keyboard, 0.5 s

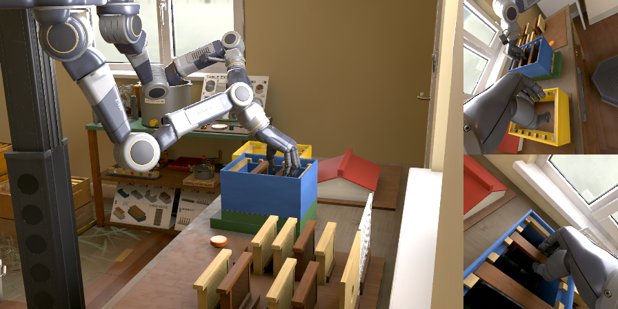R 124 460 1360, 1 100 -1, 97 -1 -25, 12, tips 15 33 124, 20 61 126, 4 60 126, -13 58 121, -28 56 109. L 2 363 1705, 0 100 -1, -14 1 99, 29, tips 15 -25 124, 21 -69 126, 4 -69 126, -12 -69 121, -28 -71 109. Base. Camera 605, -1 28 96, 100 2 0

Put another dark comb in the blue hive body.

R> z9 thumb 1 -18 4 index 0 14 3 middle 0 6 1 ring -1 8 1 little 0 6 0 L> x1
